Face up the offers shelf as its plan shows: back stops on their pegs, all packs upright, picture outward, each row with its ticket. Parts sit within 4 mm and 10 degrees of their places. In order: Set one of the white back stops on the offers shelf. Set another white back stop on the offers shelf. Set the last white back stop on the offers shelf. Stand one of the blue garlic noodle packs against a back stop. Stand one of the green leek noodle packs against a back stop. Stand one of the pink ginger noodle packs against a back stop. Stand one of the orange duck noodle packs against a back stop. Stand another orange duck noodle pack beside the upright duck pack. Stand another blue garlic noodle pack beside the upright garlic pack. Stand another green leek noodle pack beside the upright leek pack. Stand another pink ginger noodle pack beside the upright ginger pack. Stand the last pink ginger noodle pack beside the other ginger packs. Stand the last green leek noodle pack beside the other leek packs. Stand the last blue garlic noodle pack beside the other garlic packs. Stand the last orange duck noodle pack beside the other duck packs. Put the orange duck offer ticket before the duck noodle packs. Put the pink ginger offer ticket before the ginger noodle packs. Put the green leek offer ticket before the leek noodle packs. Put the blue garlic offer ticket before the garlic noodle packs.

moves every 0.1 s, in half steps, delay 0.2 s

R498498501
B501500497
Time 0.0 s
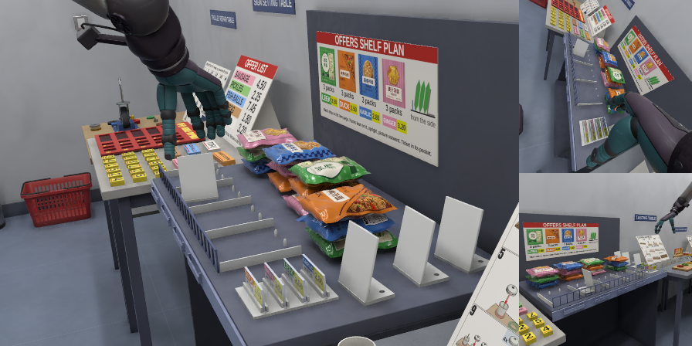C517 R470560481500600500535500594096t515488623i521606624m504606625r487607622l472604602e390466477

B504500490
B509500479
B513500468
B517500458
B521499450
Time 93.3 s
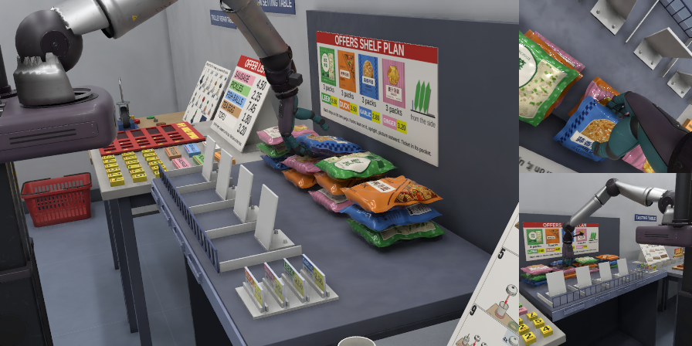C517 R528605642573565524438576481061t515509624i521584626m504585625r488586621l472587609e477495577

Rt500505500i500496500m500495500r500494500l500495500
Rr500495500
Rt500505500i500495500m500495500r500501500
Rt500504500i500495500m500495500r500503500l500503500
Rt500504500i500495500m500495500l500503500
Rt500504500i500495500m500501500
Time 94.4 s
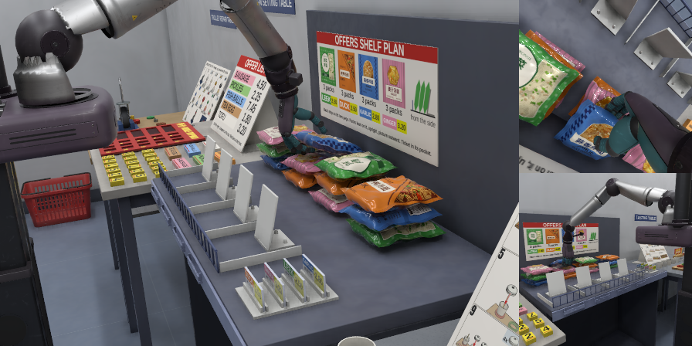C517 R528605642573565523438576481042t515520624i521575625m504580625r488585621l472585609e477495577

Rt500503500
Rt500498500
Rt500506499i500495499m500497500r500499500
Rt501517496i500489498m500494499r500497500l500499500
Rt503529490i500483496m500491498r500496500l500498500
Rt503528490i499483496m500493498r500495500
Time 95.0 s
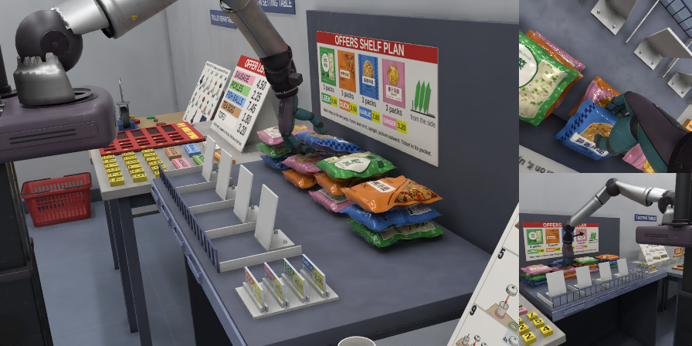C517 R528605642573565523438576481037t515524624i521574625m504578625r488584621l472585609e477495577

Rt503527490i499480495m500491498r500495500l500498500
R498498496i499479495r500496500
Rt503527490r500496500l500498500
R496492495r500496499
R488472492496500511500t503528489r500496499l500498500
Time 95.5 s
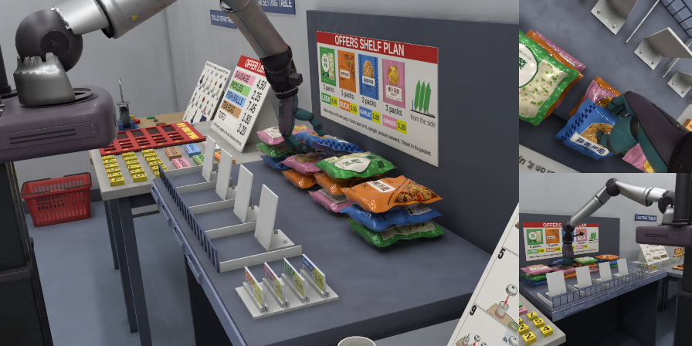C517 R528605642573564524439577481030t515529623i521573625m504575625r488578621l472582609e477495577

R477450489494500520500
R467426486491500533500
R461414487489500538500
R456406485488500541500r500497500l500498500
R451404485489500538500
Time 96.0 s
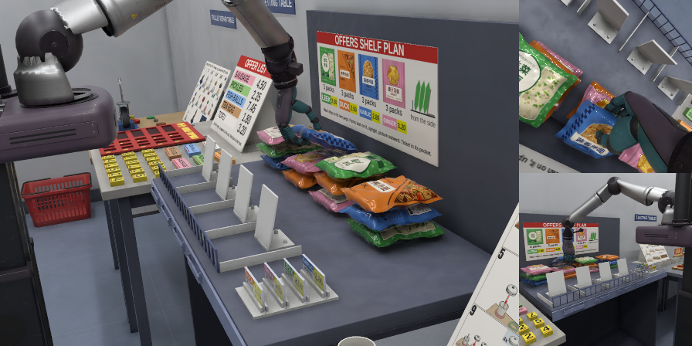C517 R524597640564574521430568478030t515528623i521573625m504574625r488576621l473580609e478491572

R443400482489500534500
R438398480491500528500
R437406478494500520500r500497500l500498500
R442420479496500515500
R454440482e490466478
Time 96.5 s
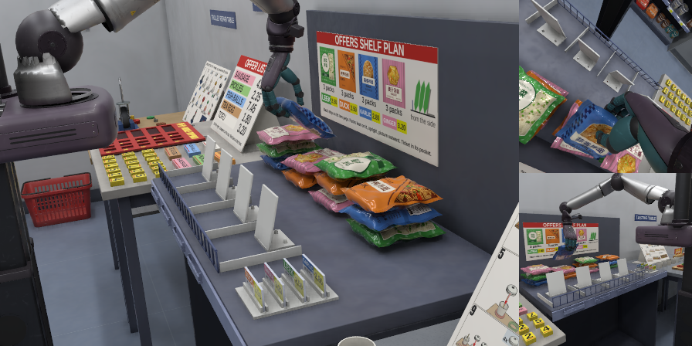C517 R513578637544589515415546473030t516528623i521573625m504574625r488575621l473579609e476483567

R467456486498500505500
R482474491
hold
hold
hold
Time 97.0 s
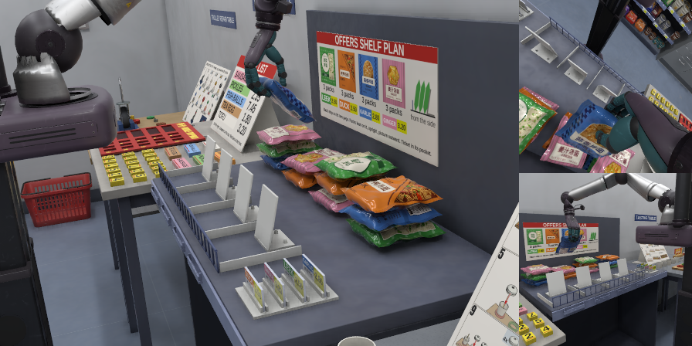C517 R505567634539591513413541473030t516528624i521573625m504574625r487575622l473577609e474477563

B499499500
R498498496500500500500 B493493500
B483482500
Rt501529489r500497499l500498500 B474473500
B470470500
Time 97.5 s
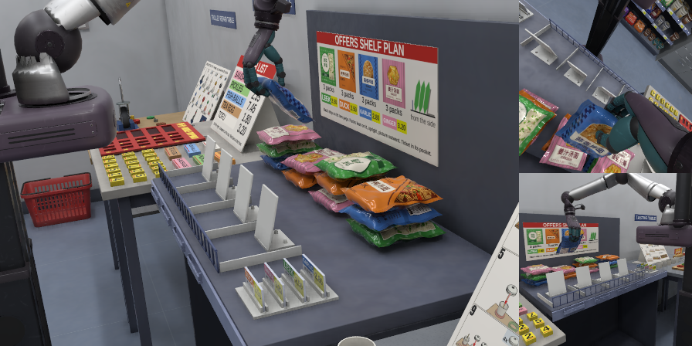C517 R503568631538591512413540472030t516528624i521573625m504574625r487575622l473577609e472477559

B475474500
B486485500
hold
hold
hold
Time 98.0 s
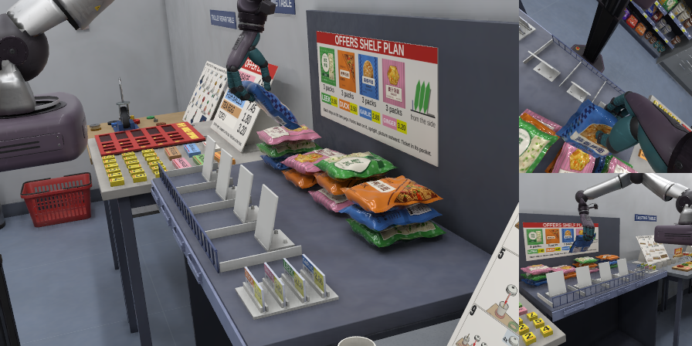C517 R496567615539591513413541473030t516528624i521572625m504574625r487574621l472576609e466478546

hold
R494494492
hold
hold
hold
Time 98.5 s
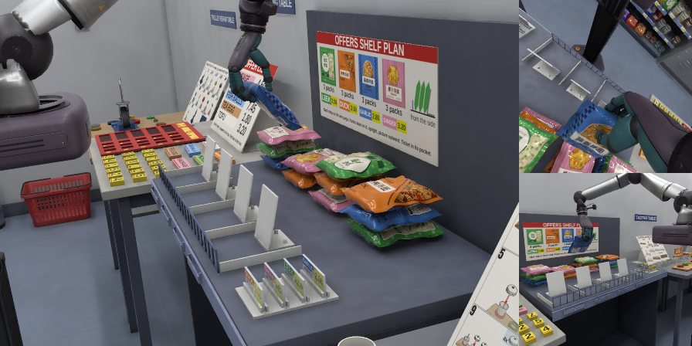C517 R496567617539591513413541472030t516528624i521572625m504574625r487574621l472576609e466477546

hold
hold
R495498494499516503500
R490498489499534507500
R486498484501554511500
R484500481501564513500
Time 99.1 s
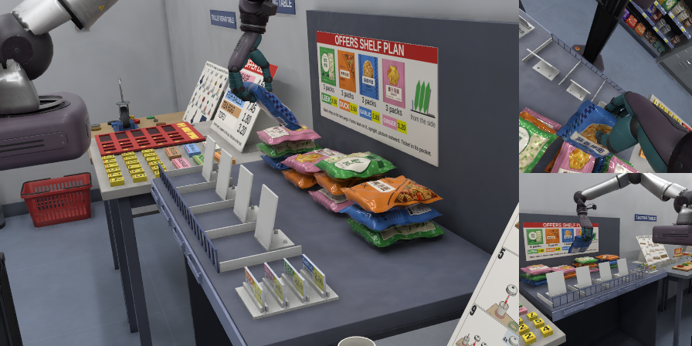C517 R496567616538592511411540476030t516528624i521572625m504574625r487574621l472576609e466477546

R482500480501570513500
R484500479502572514500
R482500480504572514500
R484502479506574513500
R483500477508572512500
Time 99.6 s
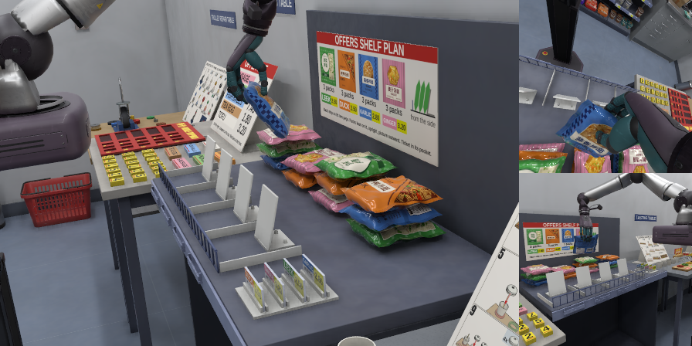C517 R493568613531595494407531520030t516528624i521572625m504573625r487574621l472576609e466475541

R485500476508572512500
R484500474510572511500
R485502476511572510500
R485502476513572509500
R485504476512572508500
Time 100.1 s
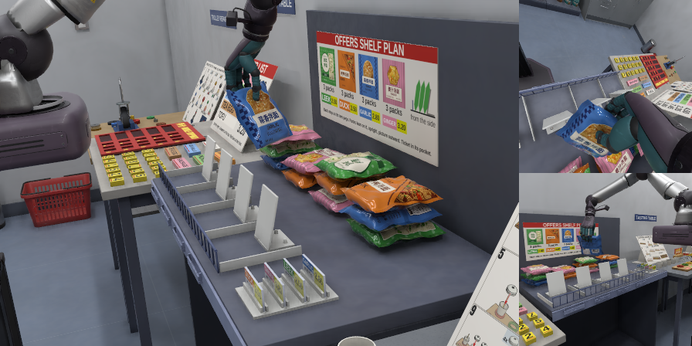C517 R489569608517598486429522567030t516528624i521572625m504573625r487574621l472576609e464469531

R484504474514574507500t500529489l500498500
R481504473513572505500
R481504473514572502500
R481504473514572502500
R481506473515572500500
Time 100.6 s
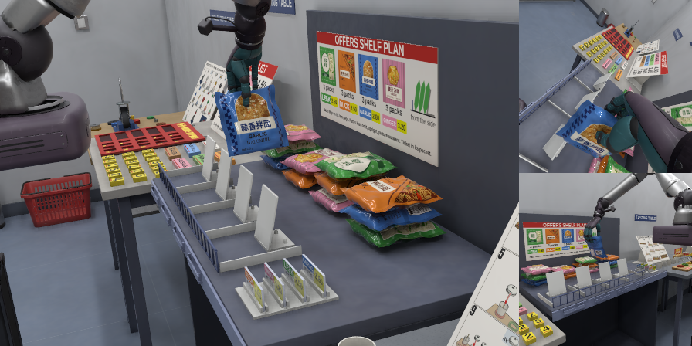C517 R485570604505599490473511596030t515528624i521572625m504573625r487574621l472576609e457461522

R481506473514572498500
R481508473514572496500
R479510474514572496500
R479512474515572493500
R479512474514572491500
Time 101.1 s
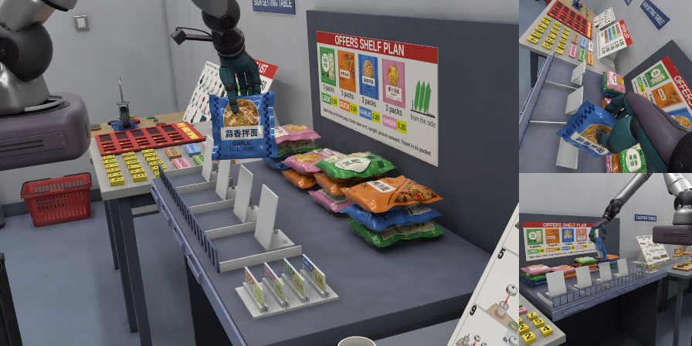C517 R482572599502600499525500597030t515528624i521572625m504573625r487574621l472576609e449454519

R480512476511572490500
R480514476511574490500e484490551
R478518477508574490500e496502559
R478524475508572488500e511514563
R478534475505570487500
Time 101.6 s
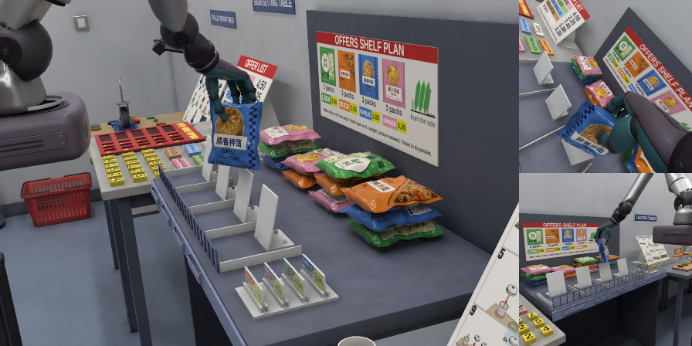C517 R478575595509599506571489569030t515528624i521572625m504573625r487574621l472576609e445451527

R478544477503564488500
R484558483502546490500
R491566491
R496560495
R497544497
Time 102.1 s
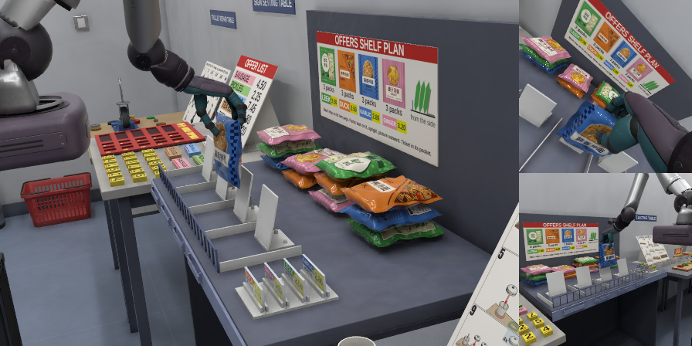C517 R475584590519598503593481531030t515528624i521572625m504573625r487574621l472576609e454461542

R497524497
hold
R499502498500500500500
hold
hold
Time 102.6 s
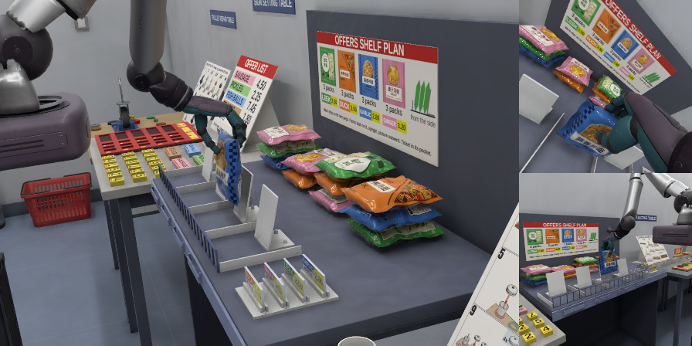C517 R474591590520598503593480530030t515528624i521572625m504573625r487574621l472576609e458467545

hold
R499514498500500504500
R502532499501500506500
R503550497501502506500
R503556497e541556512
R500552496501500502500
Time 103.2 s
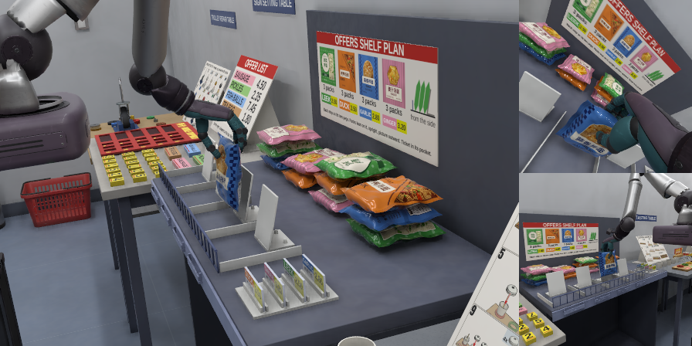C517 R475596590517599503594483529030t515528624i521572625m504573625r487574621l472576609e461471546

R498544496
R498532496
R499520498
hold
hold
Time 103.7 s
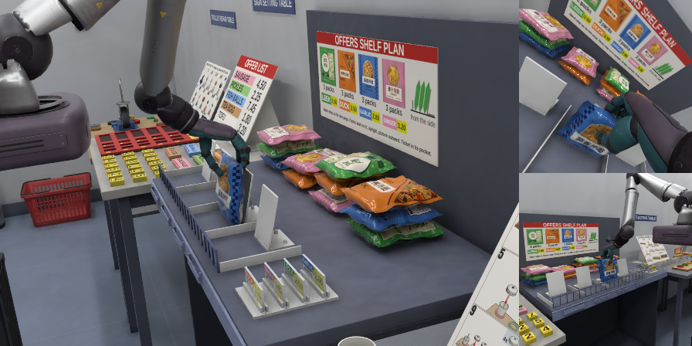C517 R475605590516599503594483529030t515528624i521572625m504573625r487574621l472576609e467480548

hold
R497506497t501522492i500485496m501495499r501498500l500499500
R494506496t500508498i500495499m500498500r500499500
R491506495t500499500i500501500m500501500r500501500l500501500
R491502495t500497500i500503500m500503500r500503500l500503500
R494492496t500495500i500505500m500505500r500505500l500504500
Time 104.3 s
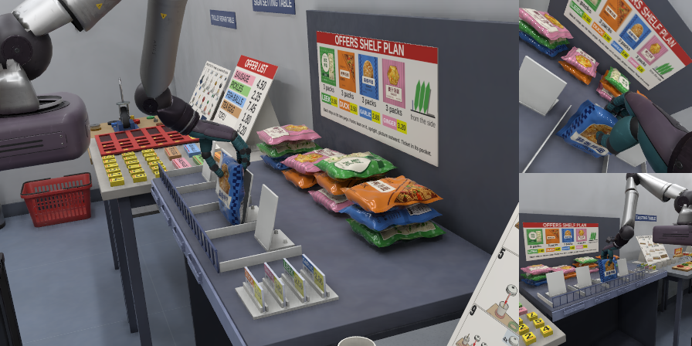C517 R475605590516599503594483529032t515527624i521573625m504574625r487575621l472576609e467480549

R499478498t500490500i500506500m500506500r500506500l500504500
R504468498i500503500m500503500r500501500l500501500
R506460499t500495500i500499500m500498500r500498500
R506450499l500499500
R504436500
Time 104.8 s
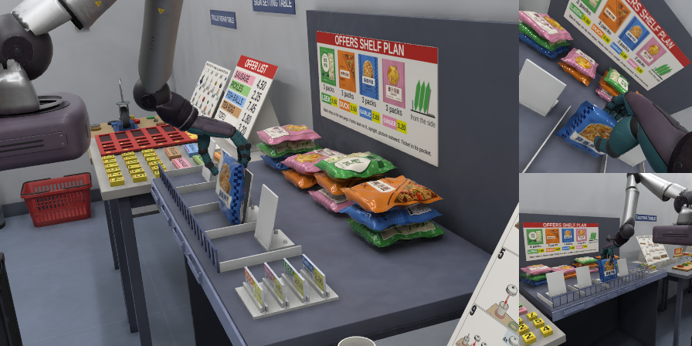C517 R475601590516599503594484529047t514517624i521579625m504579625r487579621l472580609e465476547

R502430499t501500501
R499434498
R499446498
R499462498e473466479
R499478498e486482484
